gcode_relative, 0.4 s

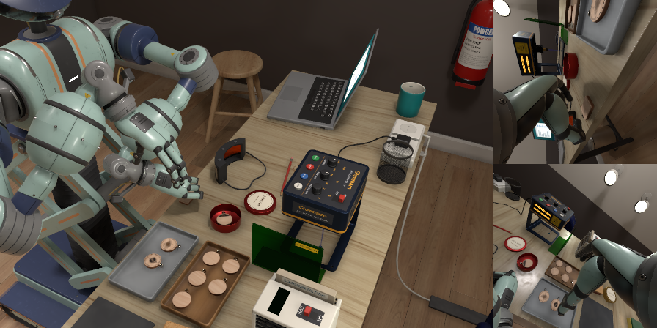R 490 -160 247, 0 0 -100, 100 0 0, 96, tips 15 -12 123, 21 106 124, 4 106 125, -13 107 122. L 438 9 28, 0 74 -67, -100 -1 0, 26, tips 16 -18 107, 16 -76 108, 6 -43 75, -10 -40 66. Camera 980 -737 862, -34 69 -63, 89 45 0

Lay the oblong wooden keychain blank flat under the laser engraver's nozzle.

T2 G91 G1 X0.2 Y0.8 Z-6.4 A0.0 B0.0 C0.0 S26.2
